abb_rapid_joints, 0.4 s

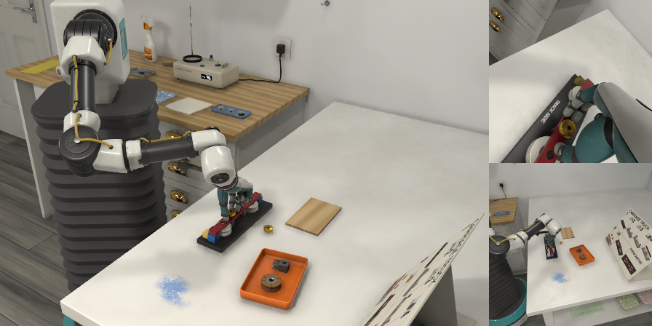R joints -1 55 100 86 -74 -60, 380 -387 61, 0 0 -100, 42 91 0, 39, tips 15 19 124, 23 73 125, 6 73 125, -10 40 66, -21 39 60. Torso joints 443. Base. Camera 364 -1542 825, 4 88 -47, 100 -4 1
MoveAbsJ [-1.4,54.9,100.2,86.5,-74.4,-59.8], vmax, fine, tool0;
g_MoveTo 38.8;
Set_thumb [15.3,19.5,124.2];
Set_index [23.5,73.2,125.5];
Set_middle [6.3,73.4,125.1];
Set_ring [-9.6,40.0,65.5];
Set_little [-21.2,39.2,59.6];
Set_torso [442.7];
Set_base [0.0,0.0,0.0];

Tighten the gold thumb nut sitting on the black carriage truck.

MoveAbsJ [13.9,43.8,88.5,81.4,-103.7,-86.9], vmax, fine, tool0;
Set_thumb [15.1,18.8,124.2];
Set_ring [-9.6,40.0,65.6];
Set_little [-21.1,39.3,59.7];
Set_base [0.2,0.0,0.0];
